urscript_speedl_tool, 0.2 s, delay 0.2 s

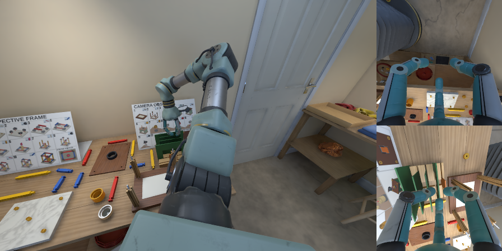R -70 427 540, 15 97 -18, -36 -11 -93, 19, tips 0 -17 147, 16 9 146, -15 9 146. L -480 438 -178, 0 100 0, -64 0 -77, 49, tips 0 33 147, 28 -16 146, -28 -16 147. Base. Head -80 35. Camera 620, 0 57 82, 100 0 0

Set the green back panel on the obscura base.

speedl(in_tool([-0.082, -0.103, 0.032, 0.18, -0.23, -0.93]), a=5) # right
rq_move(220) # right
set_thumb([0.000, 0.000, 0.000]) # right
set_index([0.000, 0.000, 0.000]) # right
set_middle([0.000, 0.000, 0.000]) # right
speedl(in_tool([0.000, 0.000, 0.000, 0.00, 0.00, 0.00]), a=5) # left
rq_move(167) # left
set_thumb([0.000, 0.000, 0.000]) # left
set_index([0.000, 0.000, 0.000]) # left
set_middle([0.000, 0.000, 0.000]) # left
set_base([0.000, 0.000, 0.00])
set_head([0.00, 0.00])
